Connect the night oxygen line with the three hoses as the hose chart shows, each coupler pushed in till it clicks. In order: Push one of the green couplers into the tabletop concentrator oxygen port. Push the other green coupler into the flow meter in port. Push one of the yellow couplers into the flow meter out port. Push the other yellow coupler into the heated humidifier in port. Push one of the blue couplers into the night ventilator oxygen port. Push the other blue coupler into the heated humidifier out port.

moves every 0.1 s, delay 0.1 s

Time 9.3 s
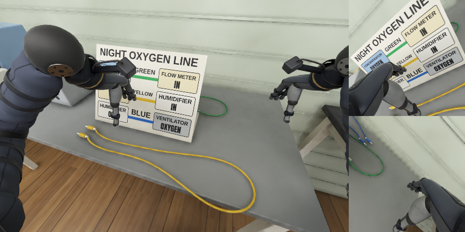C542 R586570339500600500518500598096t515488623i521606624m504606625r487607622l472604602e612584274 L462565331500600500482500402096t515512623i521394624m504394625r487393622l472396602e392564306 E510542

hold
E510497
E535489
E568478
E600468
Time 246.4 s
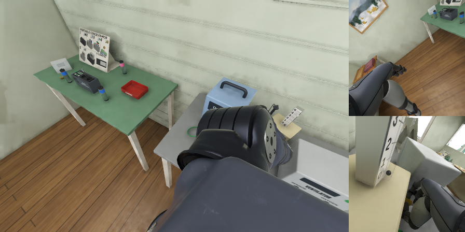C550 R639674345527596494548481415002t519534605i519558608m506545563r490543556l478541551e582605301 L389565235500600500584500446096t515512623i521394624m504394625r487393622l472396602e387563159 E442550

hold
hold
hold
hold
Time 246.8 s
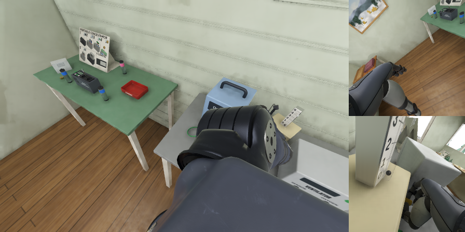C550 R639674345527596494548481415002t519534605i519558608m506545563r490543556l478541551e582605301 L389565235500600500584500446096t515512623i521394624m504394625r487393622l472396602e387563159 E442550

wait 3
R500499501
hold
R501500501
R502500501
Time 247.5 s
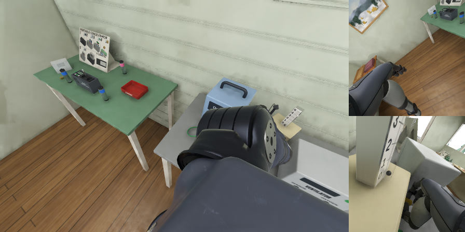C550 R639674345527596494548481415002t519534605i519558608m506545563r490543556l478541551e582605302 L389565235500600500584500446096t515512623i521394624m504394625r487393622l472396602e387563159 E442550

hold
R502499501
R503499501
R503500502
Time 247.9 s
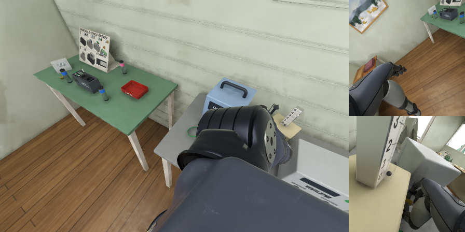C550 R639673346527596494548481414002t519534605i519558608m506545563r490543556l478541551e582605302 L389565235500600500584500446096t515512623i521394624m504394625r487393622l472396602e387563159 E442550

R503500502
hold
R502500501
hold
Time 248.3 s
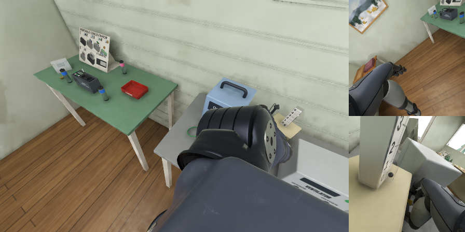C550 R640673346527596494548481415002t518534605i519558608m506545563r490543556l478541551e582605303 L389565235500600500584500446096t515512623i521394624m504394625r487393622l472396602e387563159 E442550

R502500501
R503500501
hold
hold
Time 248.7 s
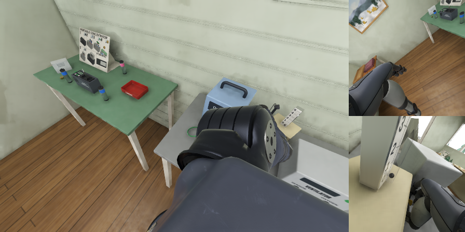C550 R640673346527596494548481415002t518534605i519558608m506545563r490543556l478541551e582604303 L389565235500600500584500446096t515512623i521394624m504394625r487393622l472396602e387563159 E442550

hold
hold
Rt503511495i502488494
Rt503518490i503482488m500500501l500500501
R502501501t504521487i504479485
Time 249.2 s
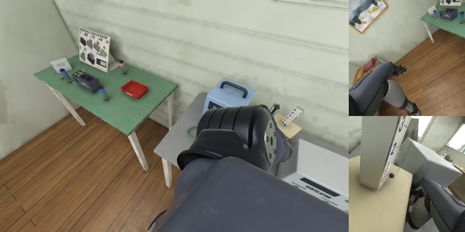C550 R640673346527596494548481414002t518534606i520558608m506545563r490543556l478541551e582604303 L389565235500600500584500446096t515512623i521394624m504394625r487393622l472396602e387563159 E442550

Rt504523486i503478484l501500500
R503501502i504478485l501500499
Rm500500499
R504500502
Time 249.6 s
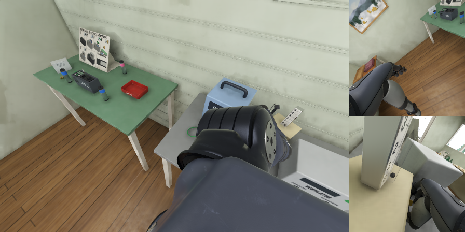C550 R641674346527596494548481415001t518535606i519558608m506545563r490543556l478542551e582604304 L389565235500600500584500446096t515512623i521394624m504394625r487393622l472396602e387563159 E442550

hold
R504501502
R505501502
R505501503
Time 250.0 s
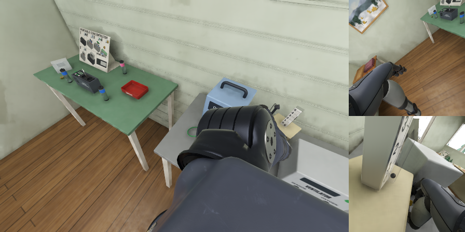C550 R641674346527596494548481414001t518535606i519557608m506545563r490543556l478541551e582604304 L389565235500600500584500446096t515512623i521394624m504394625r487393622l472396602e387563160 E442550

R505501503
R506501504
hold
R506501503
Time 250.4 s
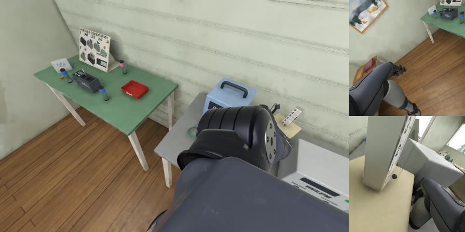C550 R642674347527596494548481414001t517535606i519557608m506545563r490543556l478541551e582604305 L389566235500600500584500446096t515512623i521394624m504394625r487393622l472396602e387563160 E442550

R505501503
R505501503
R506501503
R506501504
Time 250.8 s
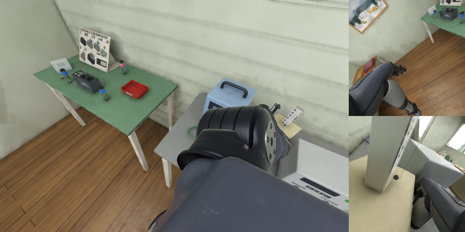C550 R643674347527596494548481414001t517535606i518558608m506545563r490543556l478541551e582603306 L389566235500600500584500446096t515512623i521394624m504394625r487393622l472396602e388563160 E442550

R507501504
R508501505
Rt504522486i505478484
hold
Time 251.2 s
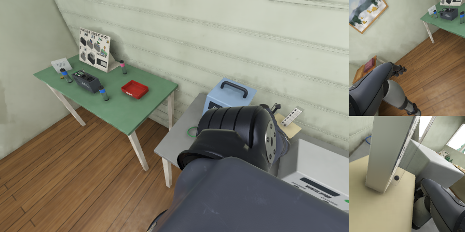C550 R643674348527596494548481414001t516535605i518558608m506545563r490543556l478541551e582603307 L389566235500600500584500446096t515512623i521394624m504394625r487393622l472396602e388563160 E442550

R506501504
R506501504
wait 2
R505501503
R504501503
R503501502
R502501502
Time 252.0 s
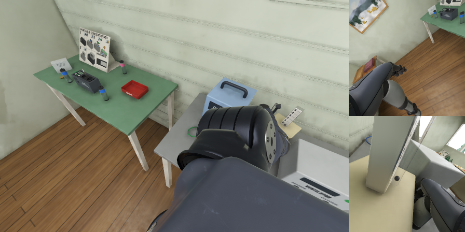C550 R643674348527596494548481414001t516535605i518558608m506545563r490543556l478541551e582603307 L389566235500600500584500446096t515512623i521394624m504394625r487393622l472396602e387563160 E442550

R501501501
hold
R500500501
R499500500
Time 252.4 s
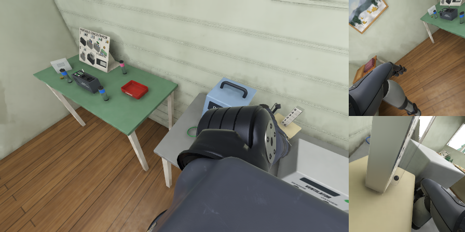C550 R643674347527596494548481414001t516535605i518558608m506545563r490543556l478541551e582603306 L389565235500600500584500446096t515512623i521394624m504394625r487393622l472396602e387563160 E442550

R499501500
R498501499
hold
hold
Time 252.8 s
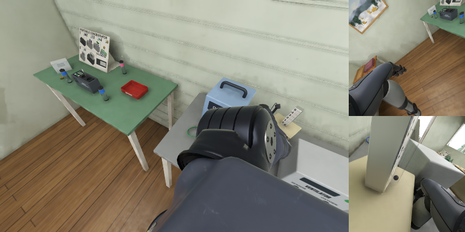C550 R642674347527596494549481415001t517535606i519558608m506545563r490543556l478541551e582604305 L389565235500600500584500446096t515512623i521394624m504394625r487393622l472396602e387563159 E442550

hold
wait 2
R499501500t501512494i502487493
R500501501t499500500i500499500
Rt500498500i499501500
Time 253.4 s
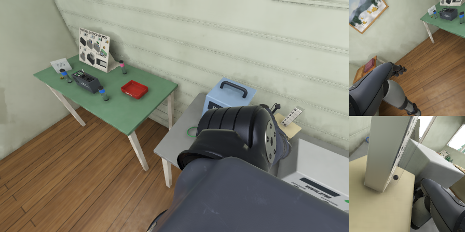C550 R642674347527596494548481415001t518535606i521558608m506545563r490543556l478541551e582604305 L389565235500600500584500446096t515512623i521394624m504394625r487393622l472396602e387563159 E442550

R501501502t499500500
R498502499499499500500t500499500i499500499
R495501496499498501500t500499500
R492500493499497502500t500491500i499508499m500499503r500499502l500499501
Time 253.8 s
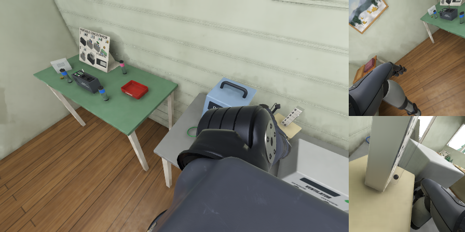C550 R642674347527596494549481415004t517534606i520560609m506545563r490543556l478541551e582604305 L389565235500600500584500446096t515512623i521394624m504394625r487393622l472396602e387563159 E442550

R490499492499497502500t500493500i498506499m500499506l500499503
R490499491499497502500t500494500i498507499m500499507r500498506
R491500492499496502500m500500506r500499504l501499505
R491501492498496503500i500501500m500500505l500500504
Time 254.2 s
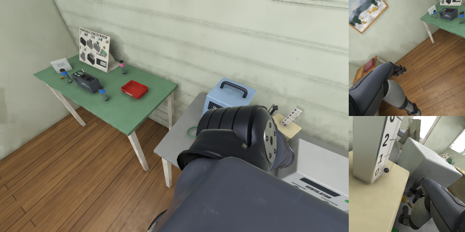C550 R638674344525597494553481417014t517526606i517567608m506543568r490541559l478540553e583606298 L389565235500600500584500446096t515512623i521394624m504394625r487393622l472396602e387563159 E442550

R490501491498497504500i500501500m500500504r500500502l500500503
R490501492498497505500r500500502l500500502
R491502492498497506500r500500502
R493502494498498505500r500500502
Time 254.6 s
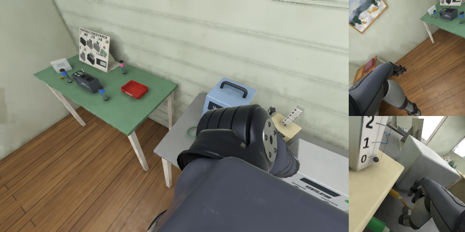C550 R633674340520598492559482421016t517525606i517569607m506543574r490541563l478540557e583607292 L389565235500600500584500446096t515512623i521394624m504394625r487393622l472396602e387563159 E442550

R495502496499499504500r500500502l500500501
R497501498
hold
Rl501499501
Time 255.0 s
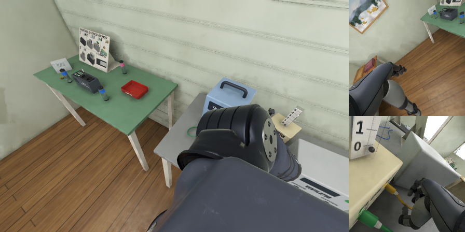C550 R630675338514599491561485422016t517525606i517569607m506543574r490541565l478540559e583607290 L389565235500600500584500446096t515512623i521394624m504394625r487393622l472396602e387563159 E442550

hold
R501500500
R502500502
R503500503
R504500504
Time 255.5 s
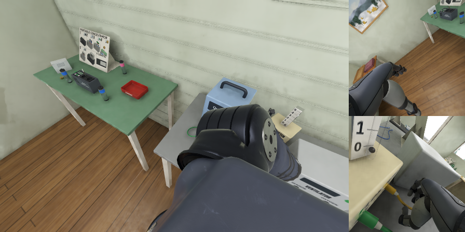C550 R631675338514599491561484422016t517525606i517569607m506543574r490541566l479539560e583607290 L389565235500600500584500446096t515512623i521394624m504394625r487393622l472396602e387563159 E442550

R505501504501500501500
R505501504501501501500
R504501503
R504501503
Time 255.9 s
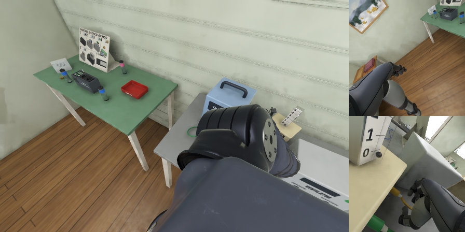C550 R633675340513599492561486422016t517525606i517569607m506543574r490541566l479539560e583606292 L389565235500600500584500446096t515512623i521394624m504394625r487393622l472396602e387563159 E442550

R504501503501501501500
R504501503
R504502503
R504503503501501501500
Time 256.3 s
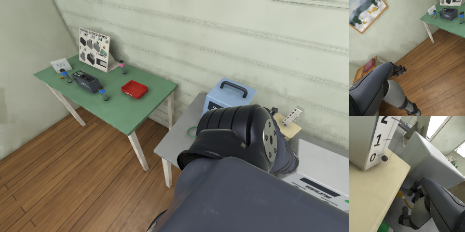C550 R635676341512599493560487421016t517525606i517569607m506543574r490541566l479539560e583606295 L389565235500600500584500446096t515512623i521394624m504394625r487393622l472396602e387563159 E442550

R503503503
R502504502501501500500
R502505500
R501505500
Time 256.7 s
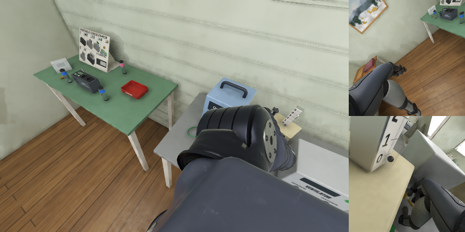C550 R636678342511599494559488420016t517525606i517569607m506543574r490541566l479539560e583606297 L389565235500600500584500446096t515512623i521394624m504394625r487393622l472396602e387563159 E442550

R501505501501501501500
R501505501
R500503500
hold
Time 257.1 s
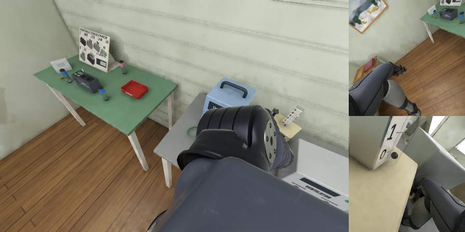C550 R636680343510599494558490419016t517525606i517569607m506543574r490541566l479539560e582606299 L389565235500600500584500446096t515512623i521394624m504394625r487393622l472396602e387563159 E442550

R500500500
Rm500500501
Rt500504500i500496500
Rt500505500i500495500
hold
Ri501495500
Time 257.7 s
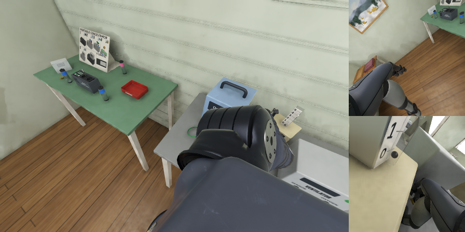C550 R636680343510599494558490419012t517528606i517566608m506543574r490541566l479539560e582606299 L389565235500600500584500446096t515512623i521394624m504394625r487393622l472396602e387563159 E442550

Ri501495500
Rt500501500i501495500
Rt500503500i500495500
Rt500504500i500495500
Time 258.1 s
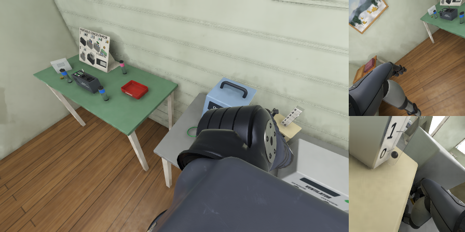C550 R636680343510599494558490419007t517530606i518561608m506543574r490541566l479539560e582606299 L389565235500600500584500446096t515512623i521394624m504394625r487393622l472396602e387563159 E442550

Rt500504500i500495500
Rt500503500i501495500
Rt500503500i501495500
Rt500503500i501495499
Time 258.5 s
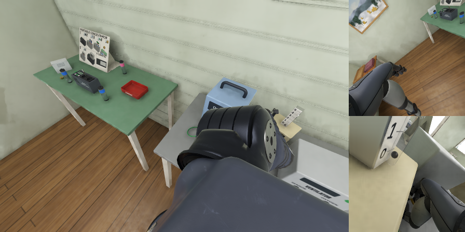C550 R636680343510599494558490419000t518534606i519556608m506543574r490541566l479539560e582606299 L389565235500600500584500446096t515512623i521394624m504394625r487393622l472396602e387563159 E442550

Rt500503500i500495499
Rt500503500i500496499
Rt500504500
Rt500505500
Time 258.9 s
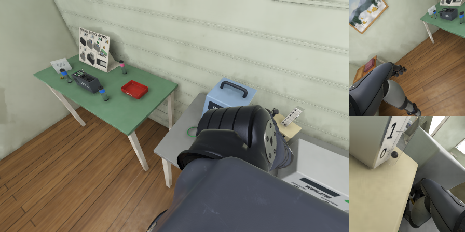C550 R636680343510599494558490419000t517538607i519550608m506543574r490541566l479539560e582606299 L389565235500600500584500446096t515512623i521394624m504394625r487393622l472396602e387563159 E442550

Rt500505500
Rt500506499
Rt501506498
Rt501507498
Rt501504499i501499499
Rt501504497i501496497m500500499l500500499
Rt501507495i501493495m500500497r500500498l500500498
Rt502509494i502490494m500500497r500500497l501500497
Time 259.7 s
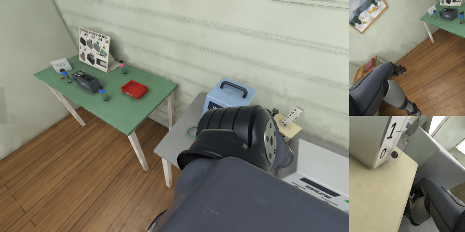C550 R636680343510599494558490419000t517541608i519552609m506543574r490541566l479539560e582606299 L389565235500600500584500446096t515512623i521394624m504394625r487393622l472396602e387563159 E442550

Rt502509494m500500497r500500497
Rm500500497r500500497l501501497
Rm500500497r500500497
Rm500500497l500500498
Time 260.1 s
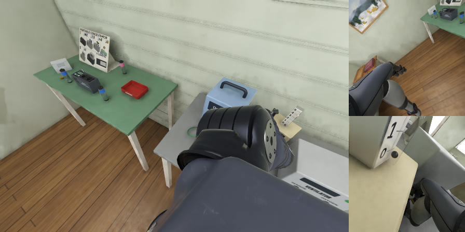C550 R636680343510599494558490419000t517541607i519551608m506544570r490541562l479540556e582606299 L389565235500600500584500446096t515512623i521394624m504394625r487393622l472396602e387563159 E442550

Rm500500497r500501497l500500498
Rm500500497l500500498
Rm500500497r500501497l500501498
Rm500500497l500501498
Rm500500497r500501498
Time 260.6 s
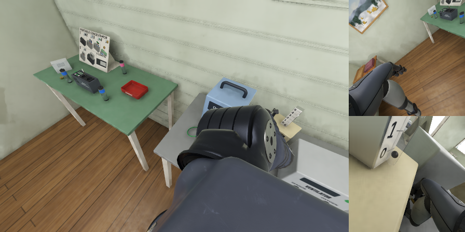C550 R636680343510599494558490419000t517541607i519551608m507544566r490542558l479540552e582606299 L389565235500600500584500446096t515512623i521394624m504394625r487393622l472396602e387563159 E442550

Rm500500497l500501499
Rm500501497r500501499
hold
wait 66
R498499499
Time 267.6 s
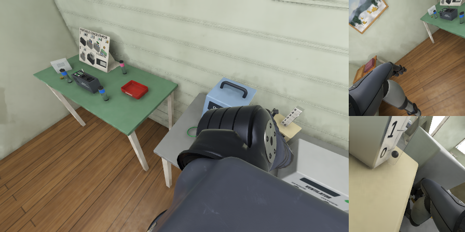C550 R636680343510599495558490419000t517541607i519551608m507545564r490543556l478541551e582606299 L389565235500600500584500446096t515512623i521394624m504394625r487393622l472396602e387563159 E442550

R497499498
R496499497500499500500
R495500496
R494500496
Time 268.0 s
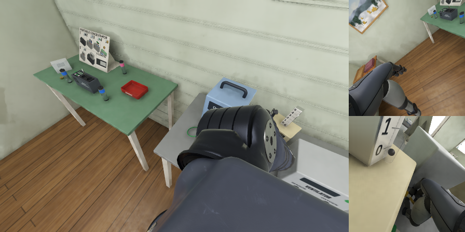C550 R635680342510599495559490420000t517541607i519551608m507545563r490543556l478541551e582606297 L389565235500600500584500446096t515512623i521394624m504394625r487393622l472396602e387563159 E442550

R495499497500499499500
R495500497
R495500496
R495499496
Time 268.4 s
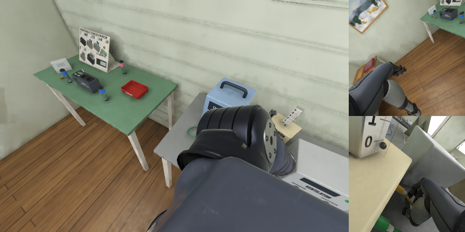C550 R633680340511599495560489420000t517541607i519551608m507545563r490543556l478541551e582607294 L389565235500600500584500446096t515512623i521394624m504394625r487393622l472396602e387563159 E442550

R496499496500499500500
R496499497t501507496i501494496
R495499497m500500501r499500500
R495499497499499499500r500500501l500500501
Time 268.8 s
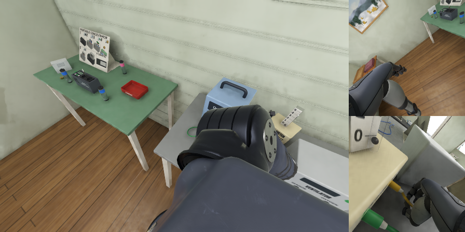C550 R631679339511599495560489421000t517541607i519551608m507545563r490543556l478541551e582608291 L389565235500600500584500446096t515512623i521394624m504394625r487393622l472396602e387563159 E442550

R496499496t501508496m500500502r500500501
R497499496500499500500e503498493
R497498496
R496498497500499500500
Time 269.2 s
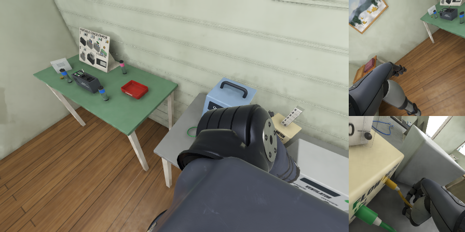C550 R629679338512599494561488422000t517541607i519551608m507545564r490543557l478541552e582608288 L389565235500600500584500446096t515512623i521394624m504394625r487393622l472396602e387563159 E442550

R496498497t502509494i502491494
R496499496m500500499r500500499l501500499
R497499496500499499500
R497498496m500500499l500500499
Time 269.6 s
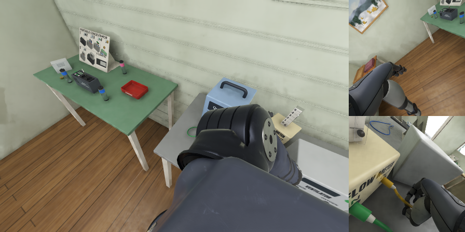C550 R627678336512599495562488423000t517541607i519551608m507545564r490543557l478541551e582608286 L389565235500600500584500446096t515512623i521394624m504394625r487393622l472396602e387563159 E442550

R496497495500498500500m500500499
R496498495500498500500r499501499
R496498495500498499500
R497498495
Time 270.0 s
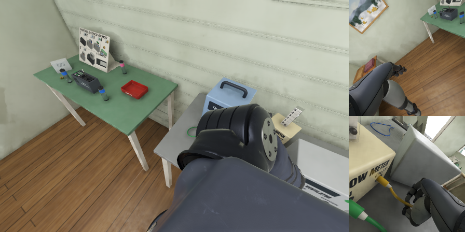C550 R626677334514599495564487424000t517541607i519551608m507545563r490543556l478541551e582609282 L389565235500600500584500446096t515512623i521394624m504394625r487393622l472396602e387563159 E442550

R497498495500499500500
R497497495500498499500
R497497496500498499500
R497497496500498500500
